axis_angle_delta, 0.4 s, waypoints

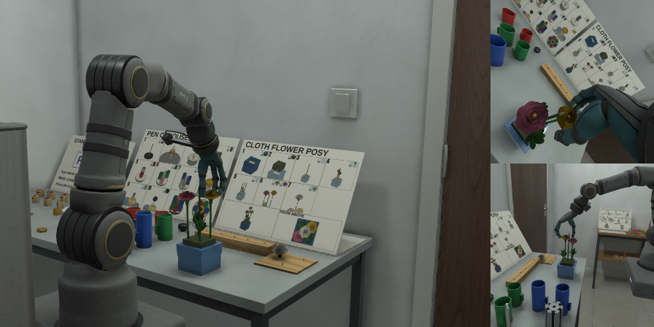R 496 126 196, -11 -3 -99, 98 17 -11, 48, tips 12 9 104, 18 69 105, 3 70 105. Base. Camera -529 -756 491, 79 59 -16, 61 -80 2

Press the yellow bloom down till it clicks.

position: 0.1 0.1 1.6; rotation: 0.30 -0.95 0.00 6.5; gripper: 4.8; thumb: 0.0 0.0 0.0; index: 0.0 0.0 0.0; middle: 0.0 0.0 0.0
base: 0.0 0.0 0.0
